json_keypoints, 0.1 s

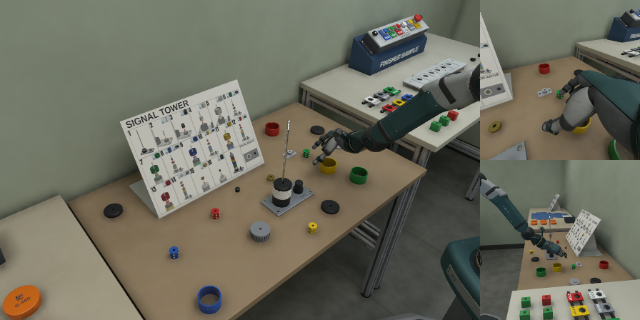R 301 -538 76, 61 -22 -76, -34 -94 0, 47, tips 15 5 125, 15 89 126, 6 43 74. Base. Camera 769 405 827, -17 -78 -61, -98 22 1
{"arm": {"points": [228.6, -512.3, 168.2, 312.9, -507.1, 76.6, 290.0, -569.8, 76.3], "thumb": [15.0, 4.6, 124.5], "index": [14.8, 89.3, 125.8], "middle": [6.2, 43.4, 73.9]}, "base": [0.0, 0.0, 0.000]}

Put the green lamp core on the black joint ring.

{"arm": {"points": [200.6, -545.1, 158.1, 285.0, -545.1, 66.5, 258.4, -606.2, 66.2], "thumb": [15.0, 4.1, 124.5], "index": [14.7, 89.2, 125.8], "middle": [6.2, 43.5, 73.6]}}
